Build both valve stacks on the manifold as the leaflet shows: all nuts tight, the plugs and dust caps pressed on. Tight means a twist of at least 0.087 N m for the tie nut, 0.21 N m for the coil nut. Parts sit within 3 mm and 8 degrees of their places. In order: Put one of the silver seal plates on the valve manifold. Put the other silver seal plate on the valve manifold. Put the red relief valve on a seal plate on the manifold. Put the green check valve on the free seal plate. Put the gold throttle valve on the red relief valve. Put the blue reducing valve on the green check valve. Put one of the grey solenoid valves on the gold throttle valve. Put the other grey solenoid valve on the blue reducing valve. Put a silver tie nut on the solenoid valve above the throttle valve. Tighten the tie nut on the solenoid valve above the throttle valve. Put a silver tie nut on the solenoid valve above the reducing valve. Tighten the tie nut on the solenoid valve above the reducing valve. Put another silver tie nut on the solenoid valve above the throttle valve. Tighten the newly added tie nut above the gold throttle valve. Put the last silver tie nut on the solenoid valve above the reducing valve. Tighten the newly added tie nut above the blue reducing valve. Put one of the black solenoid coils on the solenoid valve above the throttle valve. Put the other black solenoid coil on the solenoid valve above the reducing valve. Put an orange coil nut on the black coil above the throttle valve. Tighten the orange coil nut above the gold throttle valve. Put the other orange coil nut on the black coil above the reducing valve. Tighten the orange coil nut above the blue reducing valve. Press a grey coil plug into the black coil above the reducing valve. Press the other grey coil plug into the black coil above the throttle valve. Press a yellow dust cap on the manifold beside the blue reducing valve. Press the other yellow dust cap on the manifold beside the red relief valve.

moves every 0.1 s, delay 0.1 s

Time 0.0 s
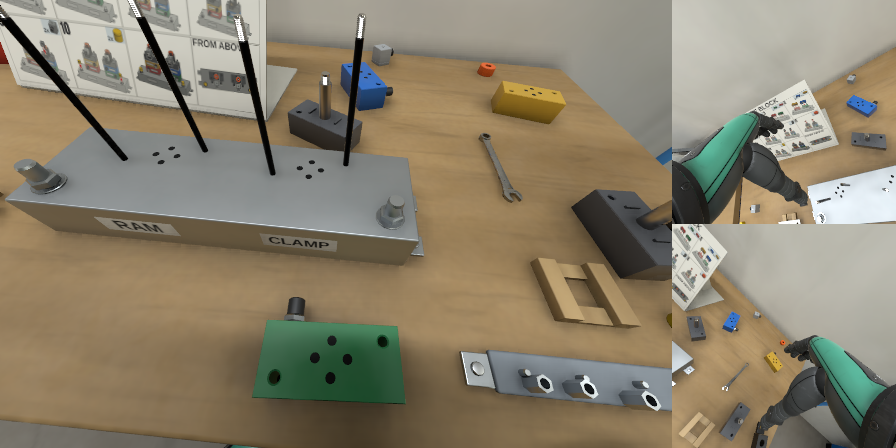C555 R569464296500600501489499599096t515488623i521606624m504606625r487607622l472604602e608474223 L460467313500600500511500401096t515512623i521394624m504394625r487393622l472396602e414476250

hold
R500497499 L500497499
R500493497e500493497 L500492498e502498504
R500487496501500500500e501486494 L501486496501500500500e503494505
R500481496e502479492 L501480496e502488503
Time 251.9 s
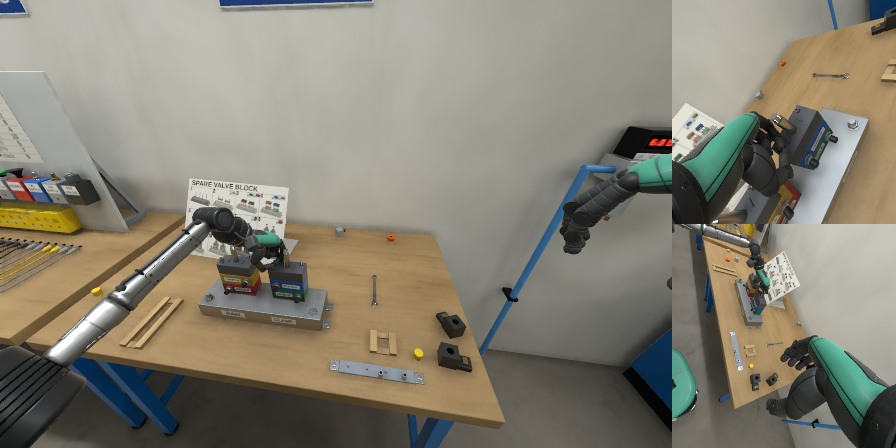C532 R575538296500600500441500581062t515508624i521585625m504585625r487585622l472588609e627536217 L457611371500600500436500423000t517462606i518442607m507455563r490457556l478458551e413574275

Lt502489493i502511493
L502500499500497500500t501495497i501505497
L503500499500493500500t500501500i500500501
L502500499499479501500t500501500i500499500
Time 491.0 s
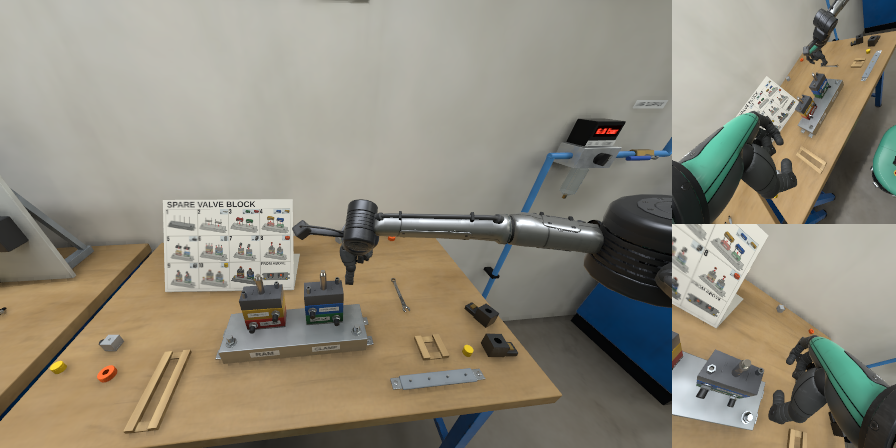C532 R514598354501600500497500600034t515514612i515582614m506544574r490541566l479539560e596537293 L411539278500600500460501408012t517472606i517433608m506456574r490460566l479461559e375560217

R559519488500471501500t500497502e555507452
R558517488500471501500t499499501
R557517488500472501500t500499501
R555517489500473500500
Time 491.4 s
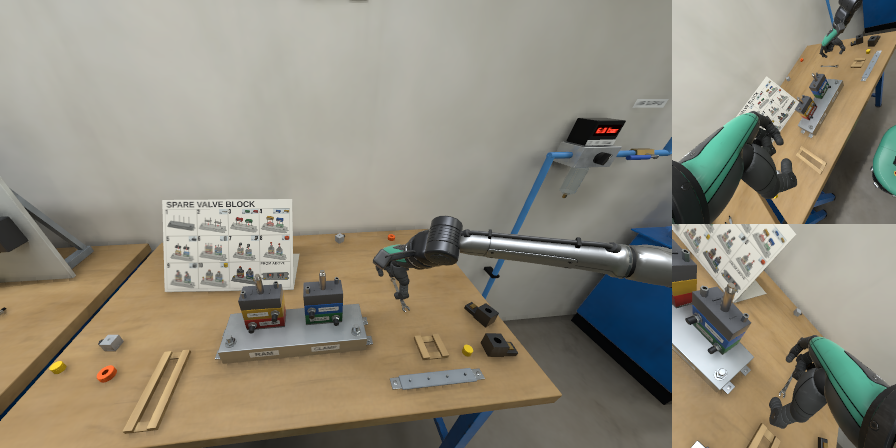C532 R538605349500600500457500590040t514509616i515585617m506544574r490541566l479539560e616540273 L411538278500600500460500408012t517472606i517433608m506456574r490460566l479461559e374559217

R554517491500473500500t501500500
R553517491499474500500
R554516491499474500500
R555516490500473500500
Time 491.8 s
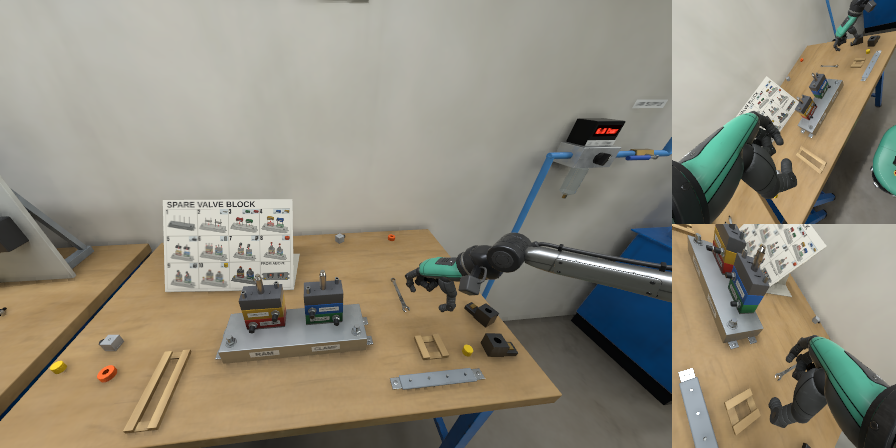C532 R558611346500600500430500572040t515509616i515585617m506544574r490541566l479539560e622541263 L411538278500600500460500408012t517472606i517433608m506456574r490460566l479461559e375559217

R556517489500471500500
R557518489500471500500
R556517489500471501500
R551515490500473501500
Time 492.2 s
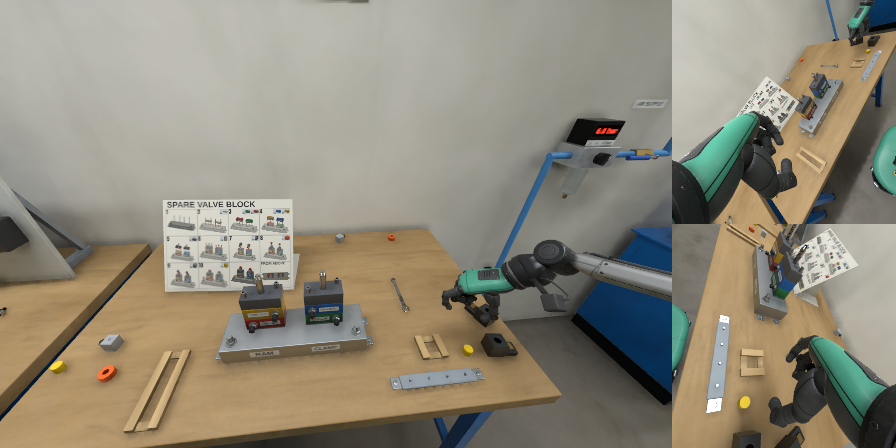C532 R585619341500600500406500534040t515509616i515585617m506544574r490541566l479539560e623544259 L411538278500600500460501408012t517472606i517433608m506456574r490460566l479461559e375559217

R544513492499477500500e493503515
R533510494499483499500
R521506496500488499500
R510504497
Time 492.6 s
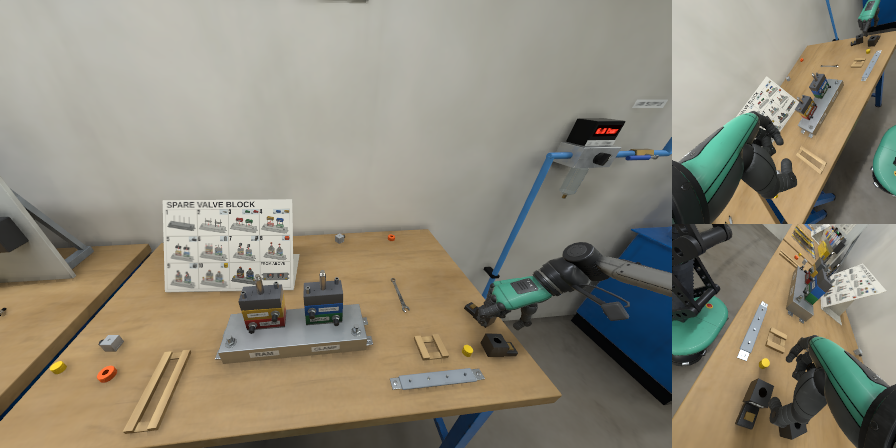C532 R601624338499600501400499506040t515509616i515585617m506544574r490541566l479539560e621546264 L411539278500600500460500408012t517472606i517433608m506456574r490460566l479461559e374559217

hold
R501500500499499499500
hold
hold
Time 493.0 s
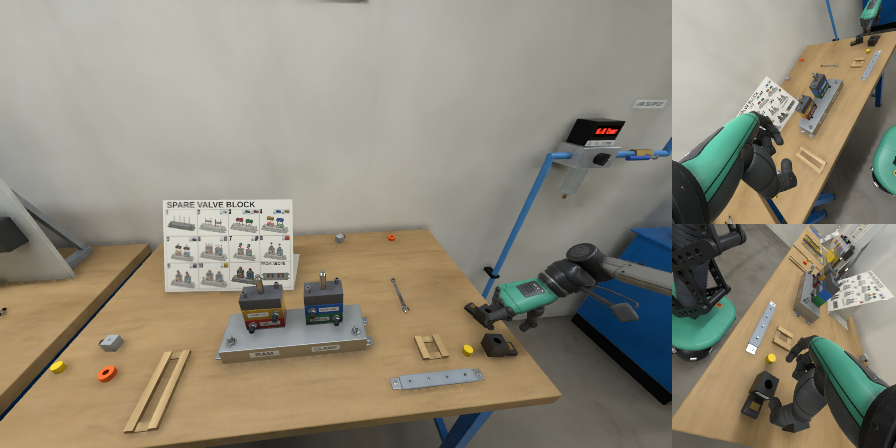C532 R603625337500600500400500502040t515509616i515585617m506544574r490541566l479539560e621546264 L411539278500600500460500408012t517472606i517433608m506456574r490460566l479461559e375559217

hold
hold
R499499500
hold
R499500500
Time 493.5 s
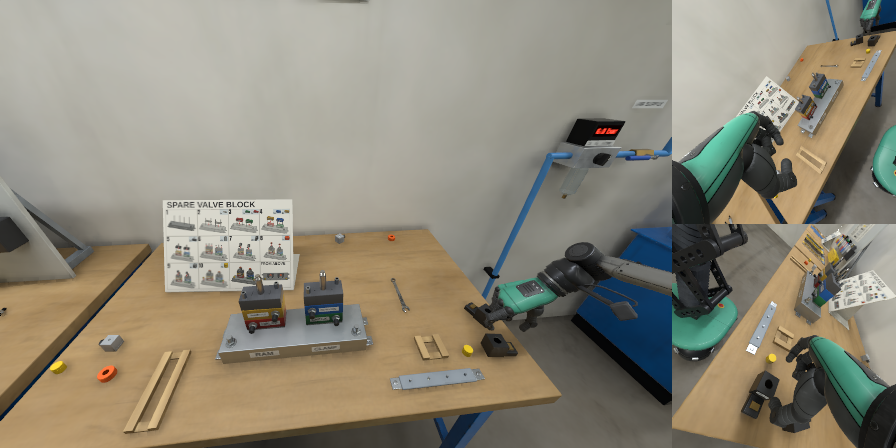C532 R603625337500600500400500502040t515509616i515585617m506544574r490541566l479539560e621546264 L411539278500600500460500408012t517472606i517433608m506456574r490460566l479461559e375559217

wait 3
Ri500500501
Rt500497503i501504504m500500507
Rt502490506i504512507m499504525
Rt500484507i506517507m499528545
Rt499484504i507512504m500552542
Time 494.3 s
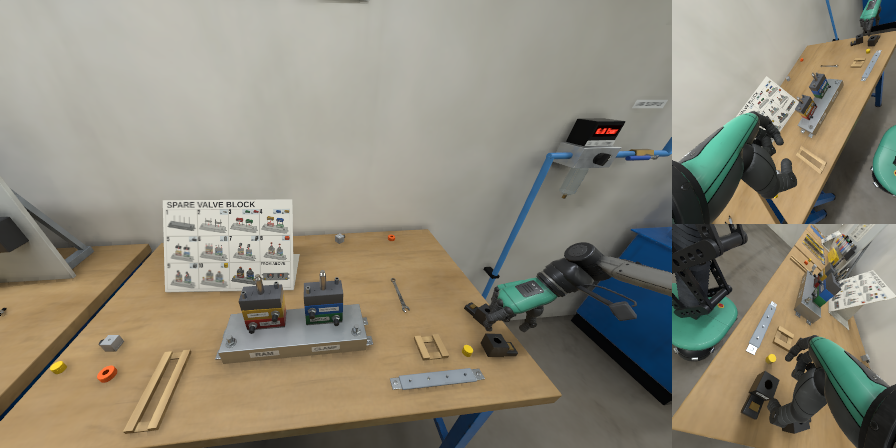C532 R603625337500600500400500502051t516503621i517594623m505544591r490541566l479539560e621546264 L411539278500600500460500408012t517472606i517433608m506456574r490460566l479461559e375559217

Rt500489501i506508500m501553525
Ri503503499m501537506
Rt500497499m501518500
Rt499499500
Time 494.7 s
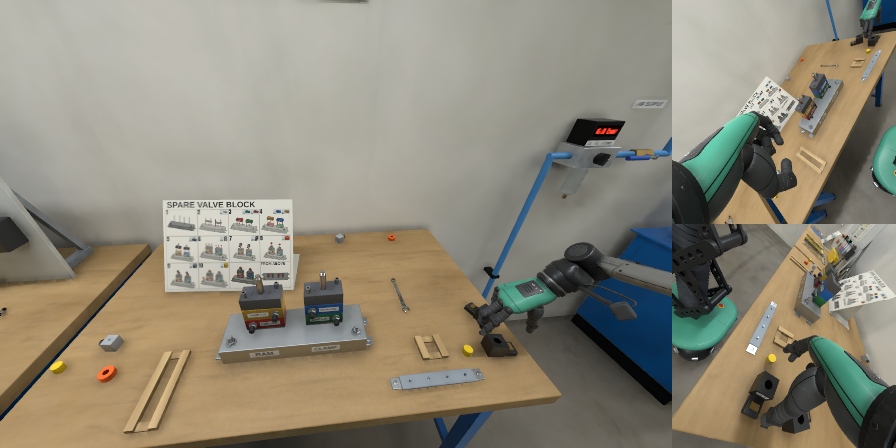C532 R603625337500600500400500502096t516489623i524605624m506602626r490541566l479539560e621546264 L411539278500600500460500408012t517472606i517433608m506456574r490460566l479461559e375559217

Rt499499500
Rt499510501i500491501m500494500
Rt500516501i500486501m500488500
Rt500513501i500485501m500488500
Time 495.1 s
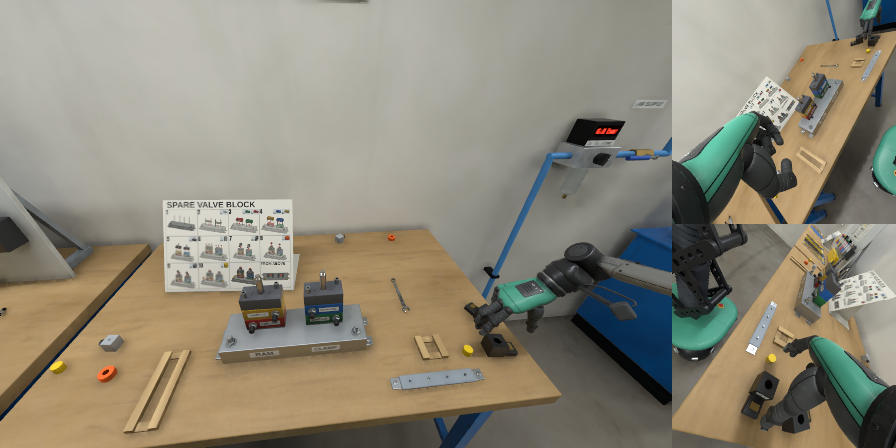C532 R603625337500600500400500502095t515491624i524600625m506603625r490541566l479539560e621546264 L411539278500600500460500408012t517472606i517433608m506456574r490460566l479461559e375559217

Rt500509501i500488500m500488500
Rt500503499i500495500m500489500
Rt500502498i500496500m500495500
Rt500499499i500499500m500499500
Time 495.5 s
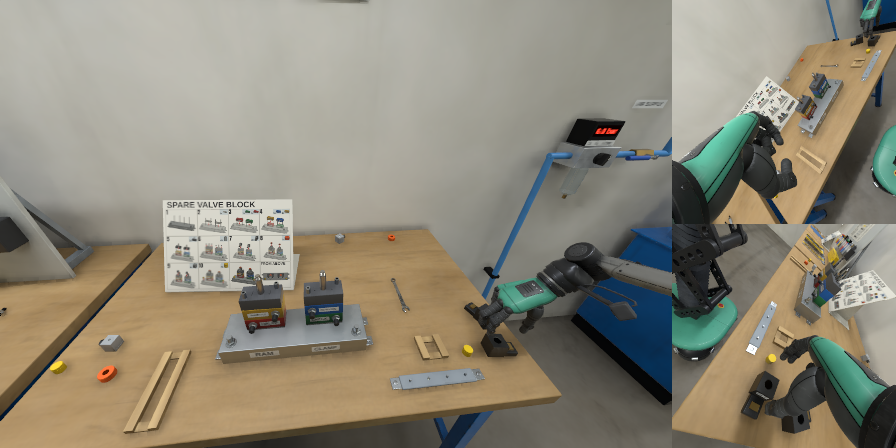C532 R603625337500600500400500502068t515504625i524586625m506587625r490541566l479539560e621546264 L411539278500600500460500408012t517472606i517433608m506456574r490460566l479461559e375559217

Rt500507500i500494500m500496499r500500499l500500499
Rt500501500i500499500m500498500r500499500l500499500
Rt500504500i500498500m500498500l500499500
Ri500502500l500500501
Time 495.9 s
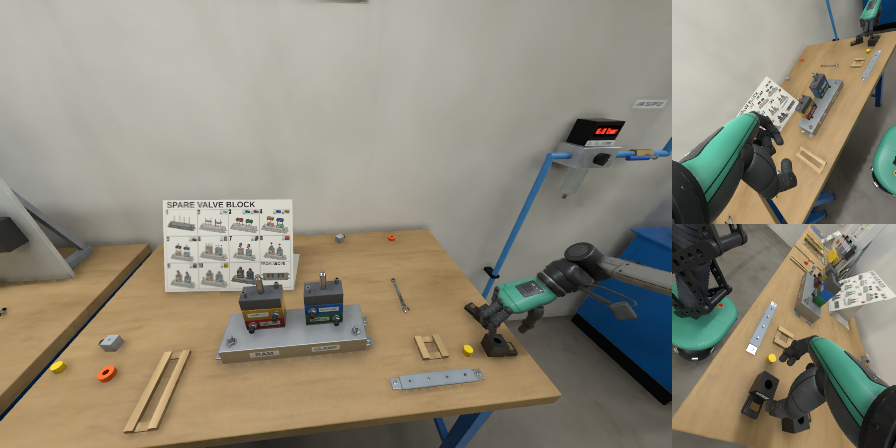C532 R603625337500600500400500502061t515509624i524584625m506585625r490540566l478539560e621546264 L411539278500600500460500408012t517472606i517433608m506456574r490460566l479461559e375559217

Rl500501500
Rr500501500
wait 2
R500510502
R500521503501501500500t500503500i500497500m500497500
R500527502t500504500i500498500m500498500
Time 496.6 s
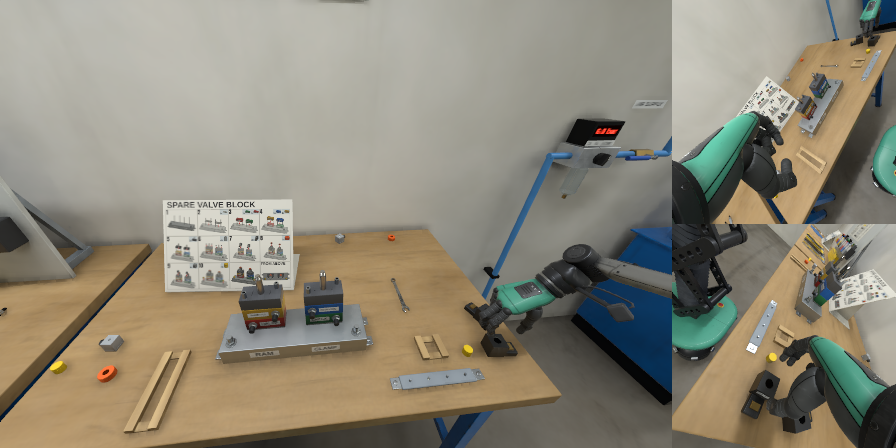C532 R603629338500600500400500502060t515509624i524584625m506584625r490540566l478539560e620547266 L411539278500600500460500408012t517472606i517433608m506456574r490460566l479461559e375559217

R500526501t501516499i500492500m500492499r500500498l501500498
R500521500500500500500t500501500i500499500m500499500r500499500l501500500
R500515500t501513498i500492499m500492499r500500499l500500499
R500508500t500494500i500501500m500501501r500500501l500500501
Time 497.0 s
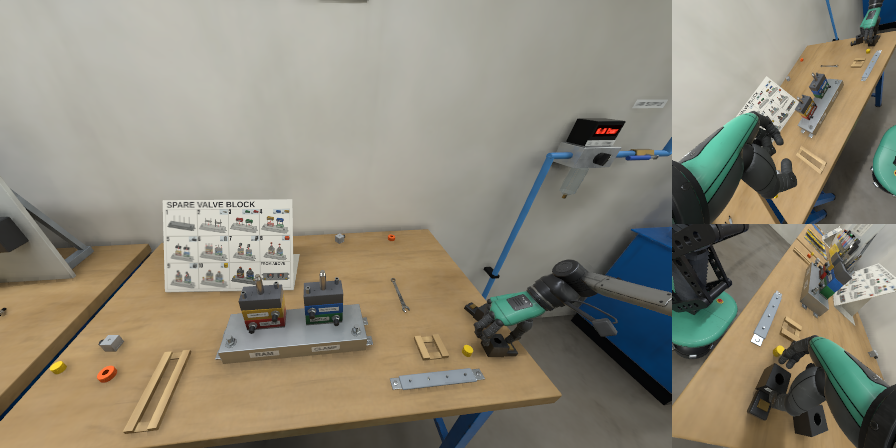C532 R603638338500600500400500503046t515518624i524579625m506579625r490540566l479539559e617551269 L411539278500600500460500408012t517472606i517433608m506456574r490460566l479461559e375559217

R500503500
Rt499492501
Rt499503500i500497500m500497500
Rt500511500i500490500m500490500
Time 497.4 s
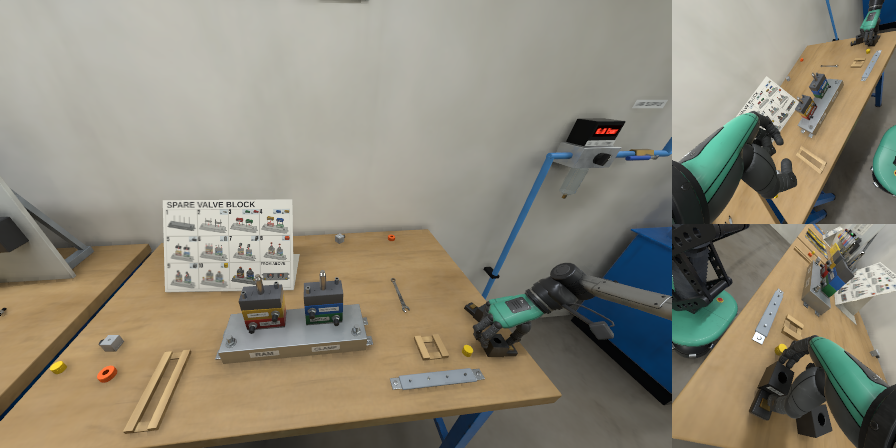C532 R603639338500600500400500503050t515514624i524579625m506579626r490540566l479539560e617551269 L411539278500600500460500408012t517472606i517433608m506456574r490460566l479461559e375559217

Rt500505500i500498500m500498500
Rt501516497i499493499m500492498r500500498l500500498
Rt500505499i500496499m500496499r500500499l500499500
Rt501518496i499489498m500489497r500500498l500500498
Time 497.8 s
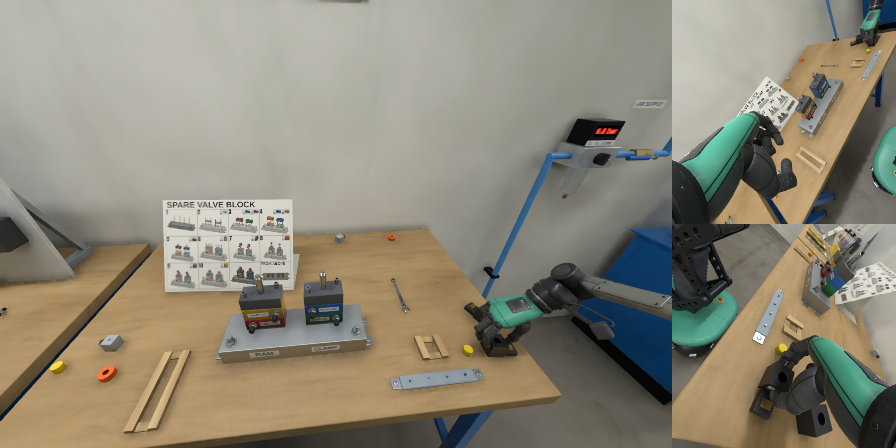C532 R603639338500600500400500503036t515522624i524573625m506573625r490540565l478539559e617551269 L411539278500600500460500408012t517472606i517433608m506456574r490460566l479461559e375559217

Rt503530490i499482496m499483494r500500497l501500497
Rt504536487i498481495m499482493
Rt504537486i498481495m499481493r500500497
Rr500500497l501501498
Rl500501498
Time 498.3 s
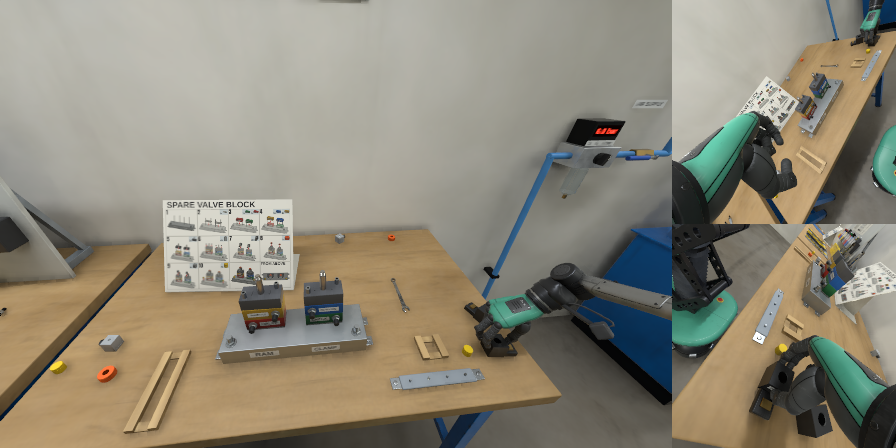C532 R603639338500600500400500503034t515523624i524572625m506572625r490540561l479539556e617551269 L411539278500600500460500408012t517472606i517433608m506456574r490460566l479461559e375559217

Rt503534488m500482494r500501497l500501498
Rt503532489i498483495m500483494r500501497l500500498
R500497500t503528491i499485496m500485495l500501498
R499487500t502526492i499486497m499487496r500501498l500501498
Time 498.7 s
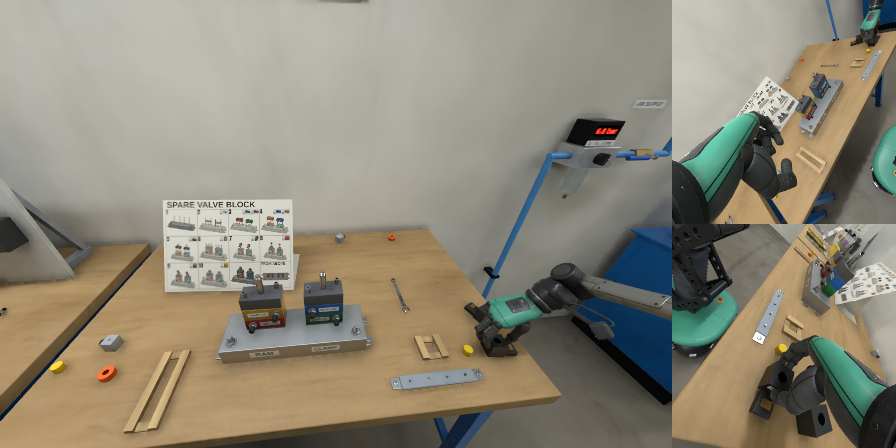C532 R603639338500600500400500503034t515523624i524572625m507572625r490541559l479540553e617551269 L411539278500600500460500408012t517472606i517433608m506456574r490460566l479461559e375559217

R494475500500502500500t502524493i499487497
R477468498500506500500t502523493m499488496r500501499l500501499
R459466496500511500500t502522494i498488497r499501499
R446467495500515500500
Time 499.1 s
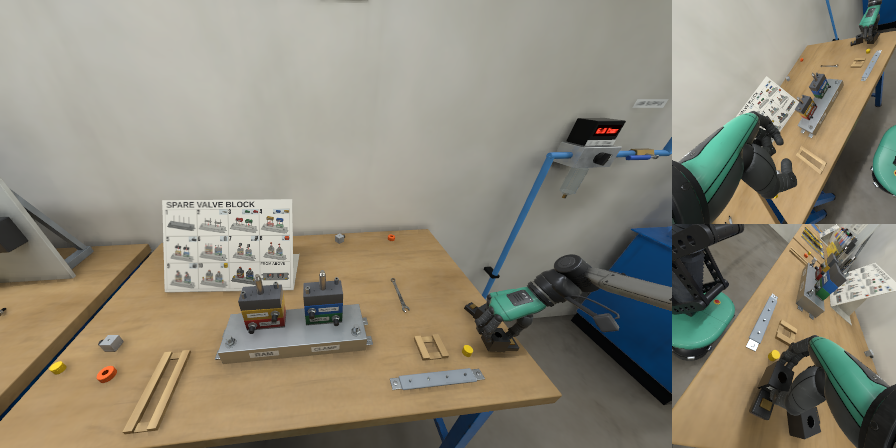C532 R596630338500600500400500508034t515522624i524572625m506572625r490542556l478542551e621546262 L411539278500600500460500408012t517472606i517433608m506456574r490460566l479461559e374559217

R441468495500517501500t502525493i498487497m499487496r500501499
R439470495500517501500t502527492i499486497
R439470494500516501500t503529491i499485496m500486495
R440469494500516501500m500486495e502492499
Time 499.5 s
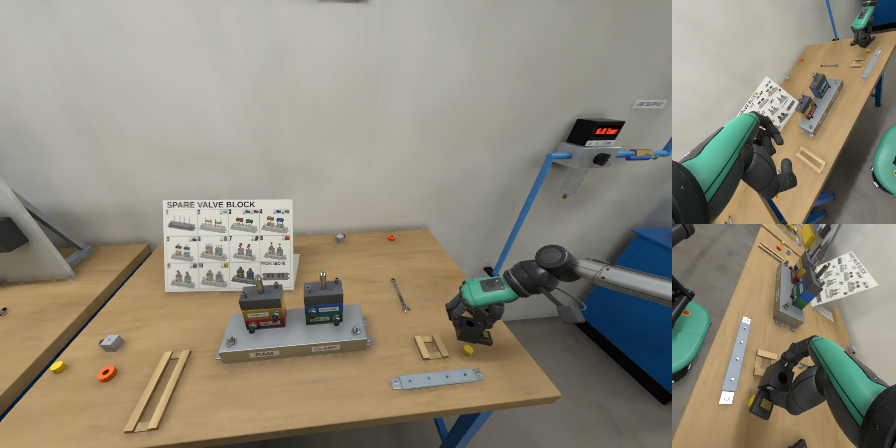C532 R572617336501600500405500531034t515522624i524571625m506572625r490543556l478542551e624543256 L411539278500600500460500408012t517472606i517433608m506456574r490460566l479461559e375559217

R440469494500517501500
R439469494500517500500
R439471493499517500500
R440470494500517501500
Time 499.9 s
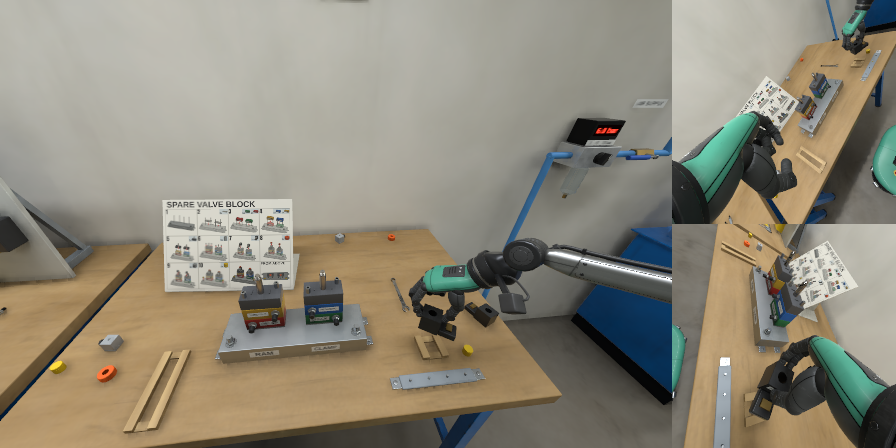C532 R547605333501600500415500553034t515522624i524571625m507571625r490543556l478542551e622540261 L411538278500600500460500408012t517472606i517433608m506456574r490460566l479461559e374559217

R441470495500517501500e483489533
R441470495500517500500
R441470495500517500500t503528492i498486497
R440470495500518500500
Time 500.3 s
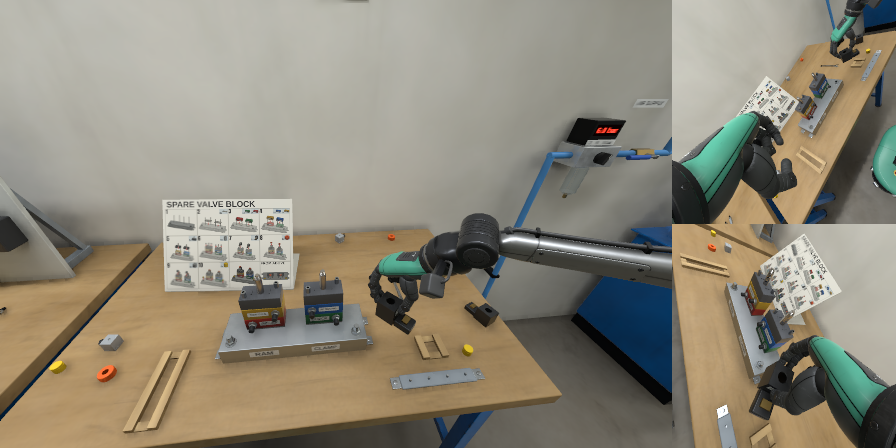C532 R522592331500600500430500571034t515522624i524571625m507571625r490543556l478542551e613535277 L411538278500600500460500408012t517472606i517433608m506456574r490460566l479461559e374559217

R440471496500518500500
R439474501500518500500t502527492m499487496e443480545
R438478506500518500500t502526493i499487497e436479541
R439485516500517500500t502525493m499488496e431483534
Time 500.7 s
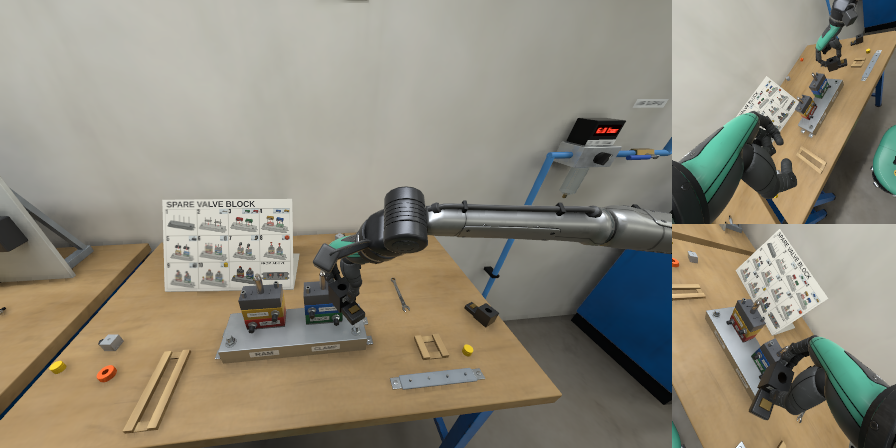C532 R497582330500600500450500587034t515522624i524571626m506571625r490543556l478542551e590528295 L411538278500600500460500408012t517472606i517433608m506456574r490460566l479461559e374559217

R440492523500517500500t502524493
R441495530501517501500
R442498532501517501500i498488497m500489496
R447499531501516500500e430501504
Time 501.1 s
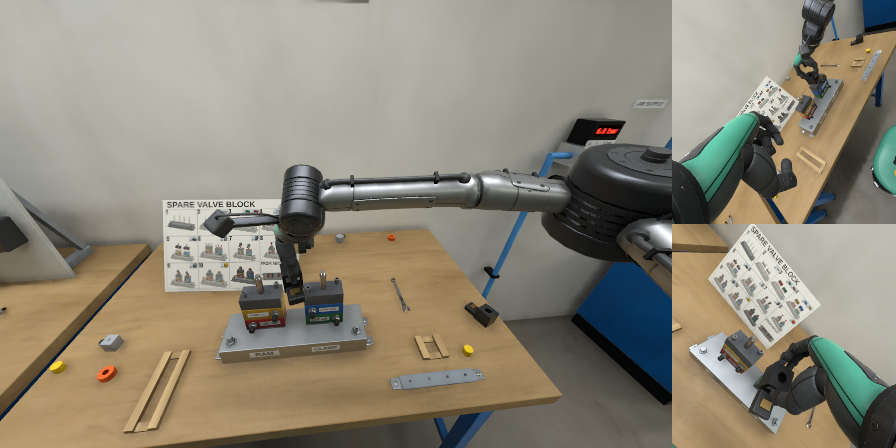C532 R472579340500600499473501596034t515522624i524571625m506571625r490543556l478542551e560527304 L411538278500600500460500408012t517472606i517433608m506456574r490460566l479461559e375559217

R455500526501513500500e438501498
R470503518501509500500t502525493i499487497m500488496
R485507510501505501500
R497506505
